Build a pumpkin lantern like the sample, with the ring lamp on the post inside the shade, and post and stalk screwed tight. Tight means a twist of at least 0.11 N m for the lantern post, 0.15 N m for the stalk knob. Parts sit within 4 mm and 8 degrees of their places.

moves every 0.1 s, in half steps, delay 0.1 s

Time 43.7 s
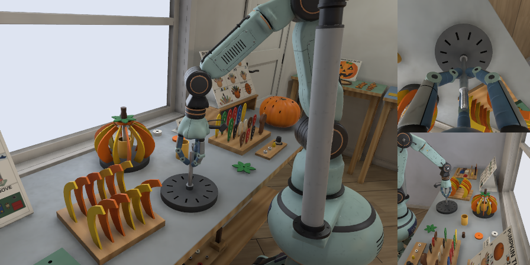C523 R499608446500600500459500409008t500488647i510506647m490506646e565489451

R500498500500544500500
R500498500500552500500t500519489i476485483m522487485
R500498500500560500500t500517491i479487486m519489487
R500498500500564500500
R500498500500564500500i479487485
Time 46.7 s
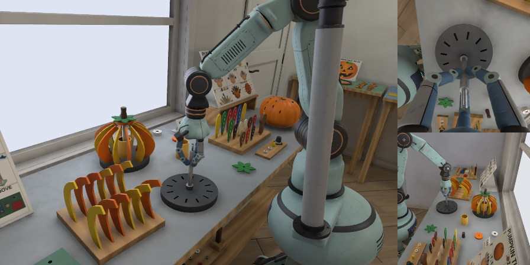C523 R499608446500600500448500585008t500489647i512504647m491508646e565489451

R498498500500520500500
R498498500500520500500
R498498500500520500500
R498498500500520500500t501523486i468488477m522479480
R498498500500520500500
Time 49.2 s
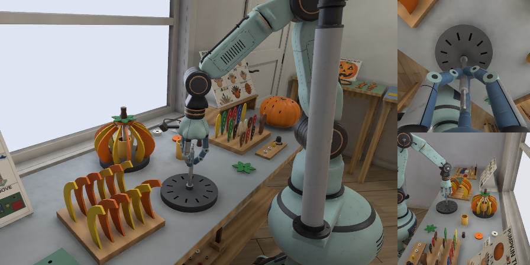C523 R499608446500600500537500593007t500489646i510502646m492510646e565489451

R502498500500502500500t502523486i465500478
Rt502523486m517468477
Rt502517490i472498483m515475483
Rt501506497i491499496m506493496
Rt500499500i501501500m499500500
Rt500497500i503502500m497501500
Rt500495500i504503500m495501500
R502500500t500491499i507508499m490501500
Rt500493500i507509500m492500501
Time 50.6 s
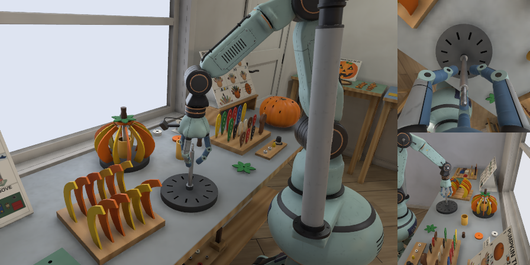C523 R499606446500600500538500593027t500479646i519510646m482511646e567488451

R502436500
R498434500
R497442505t500494500i505503500m495503500
R487462522500494498500t500483500i515509500m485508500
R472484546500490498500m486508500
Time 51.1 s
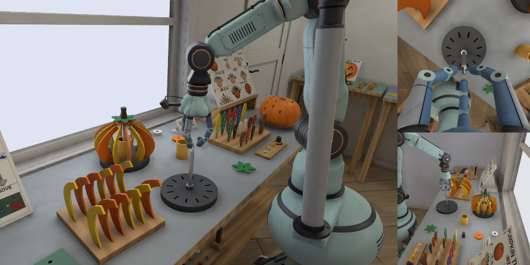C523 R499589446499600500538500593028t500478647i519511646m481511647e576486452

R458508575498484498500
R451524594498476498500t500497500
R451532606498472498500
R453534610498472500500
R456536614498470500500
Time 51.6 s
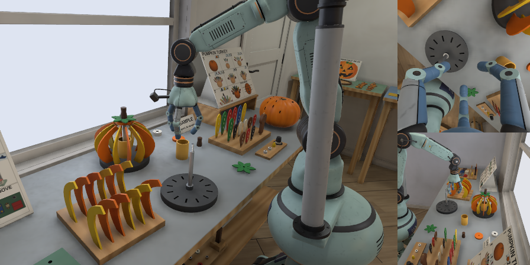C523 R488591467502600497521502598060t500462647i533519646m467519647e564490455

R458536613498468500500
R460538613498468502500
R462538615498468502500
R466536614500468502500
R466538616500466502500
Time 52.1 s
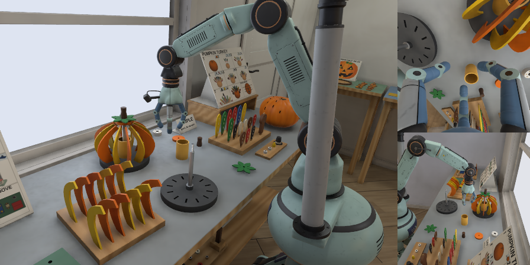C523 R477601497503600494492506600060t500462647i533519646m467519647e546500468

R466538614501466504500
R466540614503466504500
R466540614503468504500
R465542610503468506500
R467546608505468505500
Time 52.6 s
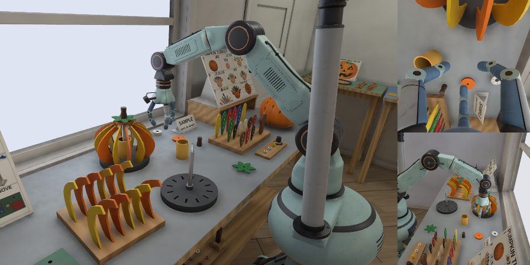C523 R468611529503600494462506592060t500462647i533519646m467519647e533519485

R467548606507470505500
R471546589507476505500
R478544568507480503500
R485538539506488501500
R492528515504496501500
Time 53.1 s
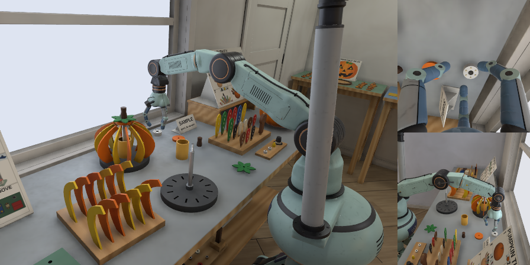C523 R460623554501600498440502580060t500462647i533519646m467519647e525546500

R497514505
R498504502
hold
hold
R506506501
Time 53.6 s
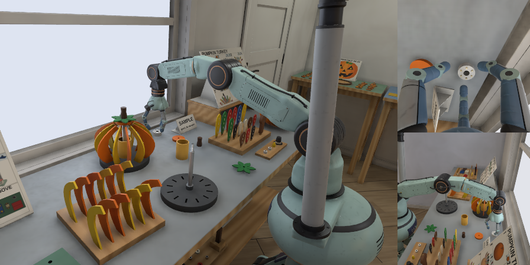C523 R459627557500600500438500579060t500462647i533519646m467519647e524550501

R513512504
R513522504500498500500
R506530501
R500530500
R498524500t500505500i496498500m505497500
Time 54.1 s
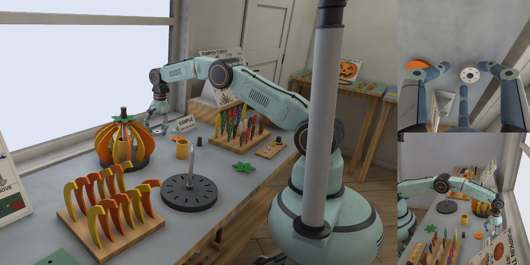C523 R462632557500600500437500578060t500462647i533519646m467519647e525549501

R500512500
Rt500505500i496498500
Rt500505500i496498500m505497500
Ri496498500
Ri496498500
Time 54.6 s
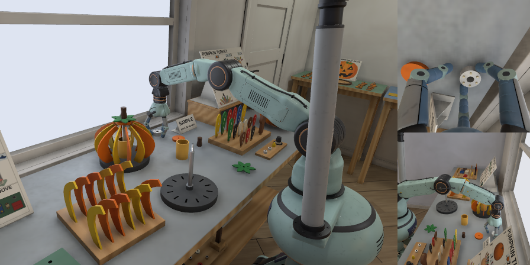C523 R462635557500600500437500578047t500469647i528517646m473515647e525550501

Rt500505498i494496498m507496497
Rt500510496i488493495m513493494
R500498500t500499500i498499500m501500500
R500484500t500496502i498501501
R500470498m499504501
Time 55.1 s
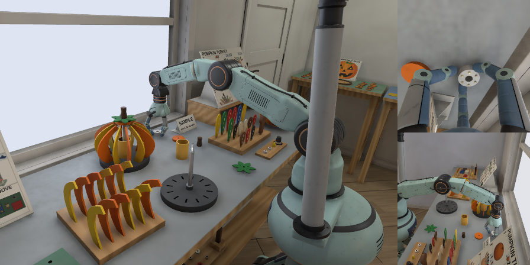C523 R462634557500600500437500578039t500475645i527513646m475512646e525550501

R503468490500494500500t500498501i497501500
R509470477498486498500i497501500m501502500
R517468451496468499500i497501500m502501500
R525462424493450497500i497500500
R531454407493434497500m503500500
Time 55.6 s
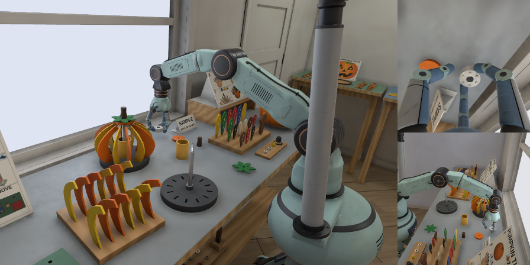C523 R464625549501600498424502565045t500471647i526516647m473516647e527540498

R534452398492426499500i497499499m503499499
R535448394490420499500m504499499
R535446396490418501500m504498499
R533446396490418503500i497499499m504498499
R535446396491416505500
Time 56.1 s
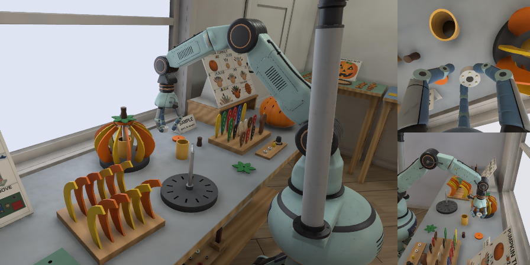C523 R474612522503600494400503499044t500471647i526515647m473516647e536515483

R535446396493416507500m504498499
R535446396495416509500m505498499
R535448396495418509500m505498498
R535448396497420507500i496499498m505499498
R537450394499422506500
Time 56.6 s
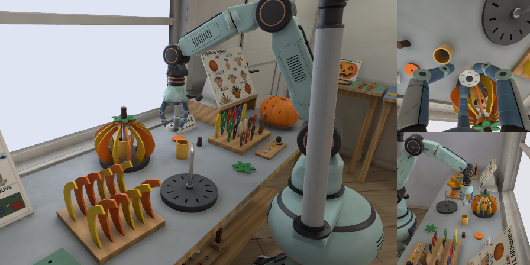C523 R483598493502600492430495429043t500471647i526514647m474514647e551497467

R537454394501426508500
R537458392503430508500
R537462392505432505500i495500499
R535468396504440501500m505500499
R533476406504448501500
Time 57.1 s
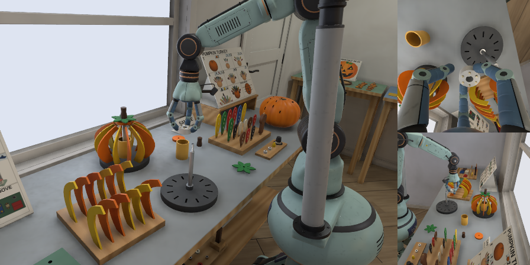C523 R494586464499600497489497401043t500471647i526514646m474514646e570488454

R524488428504462499500
R515498451504476499500
R506510473
R503518490i494500499
R500514500498498498500
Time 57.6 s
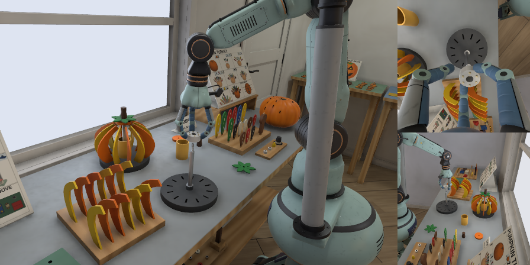C523 R499586450500600501514501401043t500471647i526514646m474515646e578486452

hold
R498500500500500500500m506499499
hold
hold
hold
R500502498502500500500i494499499
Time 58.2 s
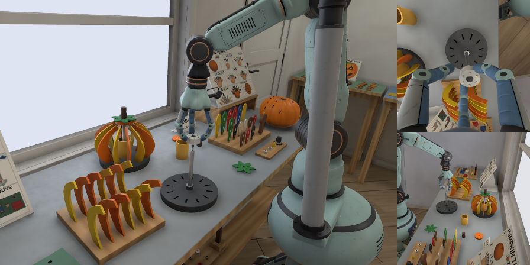C523 R499587450500600500515500401043t500471647i526515647m474515647e577486452

R497506496504500499500
R497510496
R500512498
R500510500i493499498
R500510500
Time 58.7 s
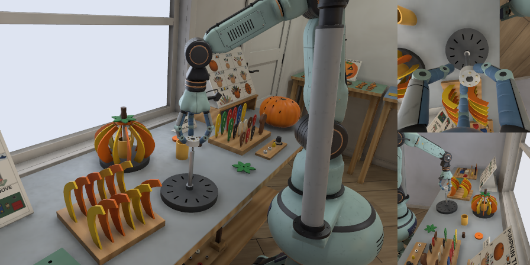C523 R498589449500600502515502401043t500471647i526515647m474515647e575486452

R500512500
R500512500m507499498
R500512500
R502510500
R500510500
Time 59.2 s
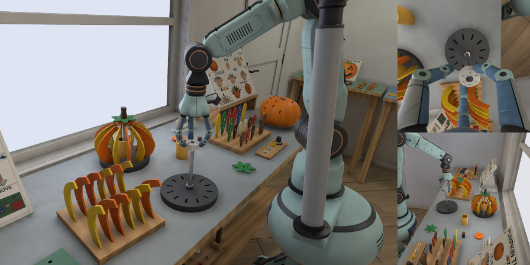C523 R498592449500600502515502401043t500471647i525515647m474515647e574487452

R500510500
R500512500
R500512500
R500512500
R500510500i493499498
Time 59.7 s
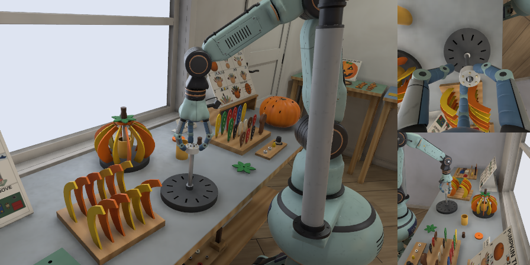C523 R498595449500600502515502401043t500471647i525515647m474515647e572487452

R500510500m507499497
R500508500
hold
hold
R500512500m507499498
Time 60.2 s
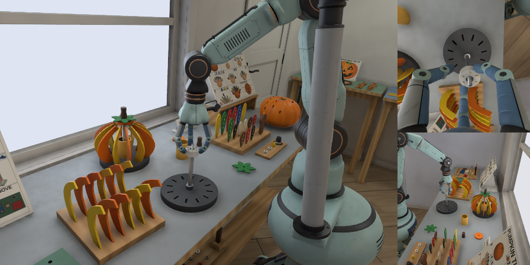C523 R498597449500600502515502401043t500471647i525515647m475515646e571487452

R498524500
R498528502494500499500m508499499
R498526502486500498500
R501526504479500497500
R499526504475500496500i492499497
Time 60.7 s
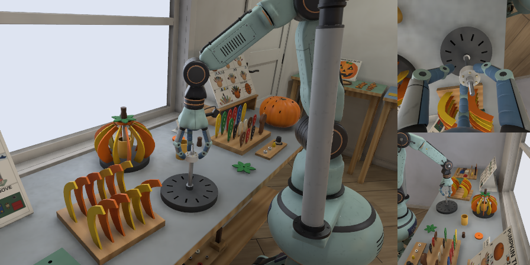C523 R498603449501600497515497401043t500471647i526514647m475515647e567488452

R499526504473500496500
R499526504471500496500
R499524504473502498500
R498526502475502498500
R498526502482500499500i491499498
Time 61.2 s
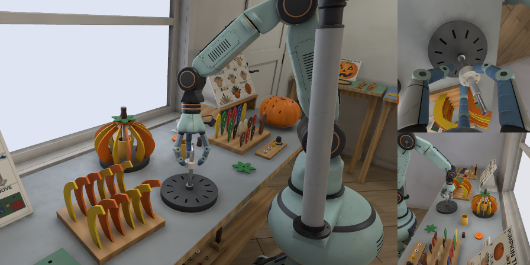C523 R498610450505596472514472405043t500471647i526514646m475515647e559492456

R498528502490500497500m507498498
R500534500496500499500
R500540500m506498498
R498544500i490499498
R498542500
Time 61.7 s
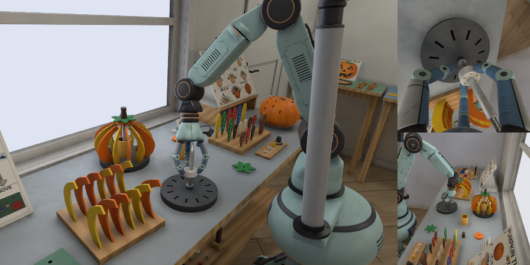C523 R498619450507593463514463408042t500471647i526515646m475514647e551496460

R498538500
R500532500i490499498
R500518500m506499498
hold
Ri489498498
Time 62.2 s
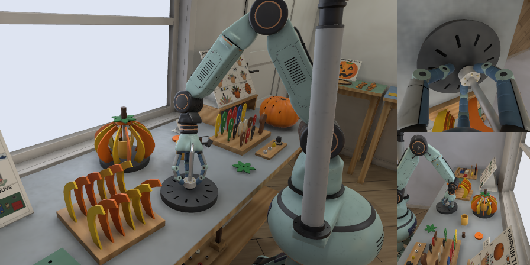C523 R498627450507593463514463408043t500471647i526515647m475514646e545500461

hold
Rt500494500i494501498m500502499
R498500500t500492500i498503498m497504499
R498498500i499503498m496504499
Rt500494500i500503498m496504499
R500496500t500495501i500502499m495502501
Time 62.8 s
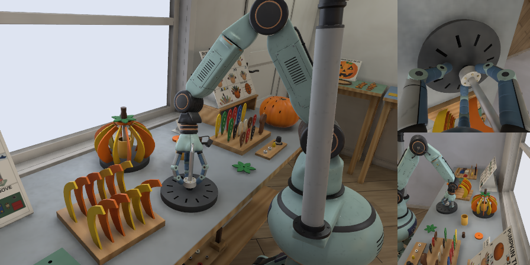C523 R498627450506593464514463408051t500466646i527518646m472518645e545499461

R498482502t500495500i500501499
R499470508500502500500t500493500i506504500m493502501
R499470518500508502500t500494500i509505501m493503501
R499476533500518502500i509503501
R501486563503538504500i506501501
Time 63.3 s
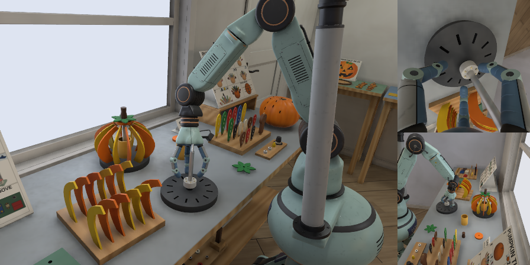C523 R498621453504593464510463407067t500457647i534522646m464521647e549497461

R505492590503556506500
R511494605499568506500
R512492613497574507500
R509492618493576507500
R505492617487574508500
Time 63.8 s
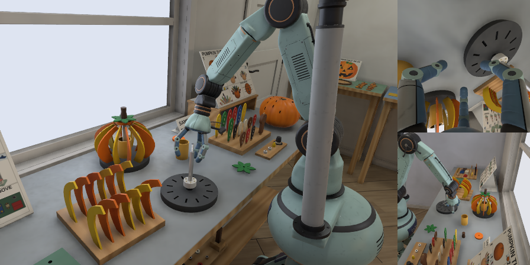C523 R499619479478592467459461417072t500456647i538522647m462522647e558494467

R498492613483572511500
R491492604484568512500
R484498587486556512500
R481504563488540512500
R487512534493522509500
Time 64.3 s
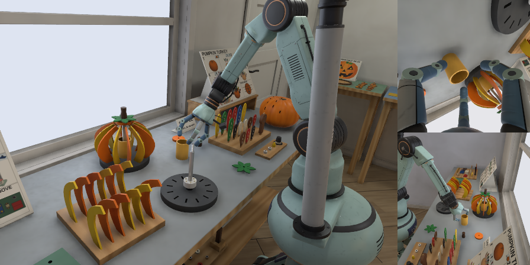C523 R496617507452584475426445461072t500456647i538522647m462522647e560497477

R492516513499510504500
R498512502
hold
hold
hold
R500514500
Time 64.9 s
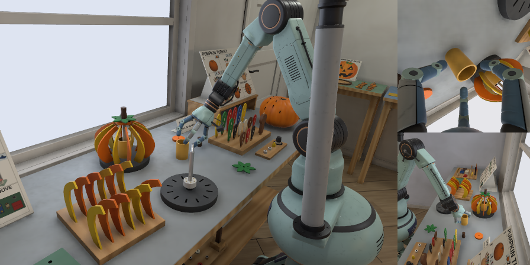C523 R495620510447582477425443468072t500456647i538522647m462522647e559499481

R500530500
R498534502
R500528502t500505500i496497500m505497500
hold
R500504500t500505500i496497500
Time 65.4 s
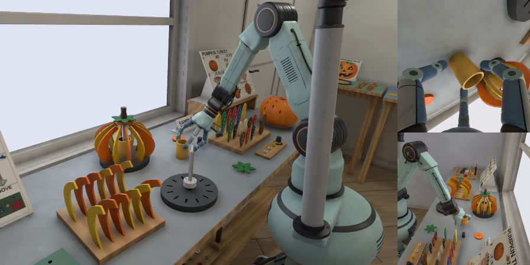C523 R495626510447582477425443468070t500457647i537522647m463522647e556503485

Rt500505500i496497500m505497500
Rt500505500i496497500
Rt500501500i499499500m502499500
Rt500507498i490495498m510494497
Rt500514495i481490493m519489492
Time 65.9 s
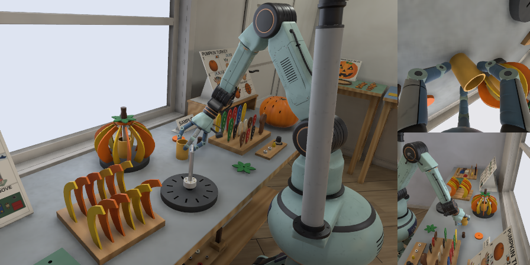C523 R495626510447582477425443467057t500464647i533518647m468518647e556503485

Rt500518494i476487490m524486489
Rt500496501i498501500m501502500
R500498500t500490504
R500486500t500488504i499505502m501505502
R500472498500498500500t500495502i497504501m502503501
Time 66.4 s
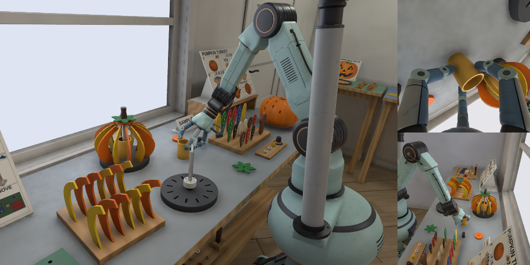C523 R495626510447582477425443468051t500470645i531515646m469515646e556503485

R501466492500496500500t500499500m503502500
R501464482500494500500t500502500i496501500m504501500
R500456462502484500500m504500499
R502444441502474498500t500501500i496500499m505499499
R503432427502466498500i495499499m505498499
